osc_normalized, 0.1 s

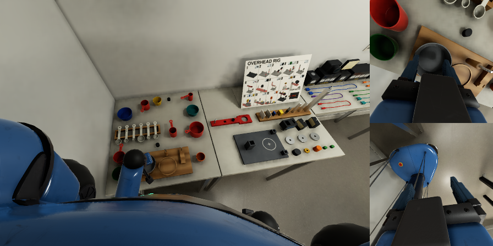R 122 -215 54, 0 0 -100, 0 -100 0, 94. L 276 262 67, 21 15 -97, 58 -81 0, 62. Base. Head 12 58. Camera 97 14 808, 52 11 -85, 21 -98 0

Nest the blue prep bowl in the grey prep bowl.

[0.000, 0.000, 0.000, 0.000, 0.000, 0.000, -1.00, 0.069, 0.062, 0.033, 0.000, 0.000, 0.000, 0.03, 0.000, 0.000, 0.000, 0.000, 0.000]
